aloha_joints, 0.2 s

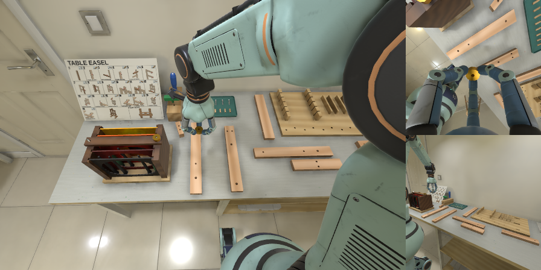R joints -33 14 108 -4 54 92, 372 241 268, 0 0 -100, 55 -83 0, 21, tips 0 -19 146, 16 8 147, -16 9 146. Torso joints 302. Base. Camera 40 213 742, 54 3 -84, 5 -100 0
[-0.580, 0.237, 1.880, -0.074, 0.940, 1.608, 0.15, 0.000, -0.019, 0.146, 0.016, 0.008, 0.147, -0.016, 0.009, 0.146, 0.302, 0.000, 0.000, 0.000]

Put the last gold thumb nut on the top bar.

[-0.580, 0.236, 1.880, -0.073, 0.940, 1.608, 0.05, 0.000, -0.011, 0.143, 0.009, 0.003, 0.144, -0.009, 0.003, 0.142, 0.302, -0.003, 0.034, 0.000]
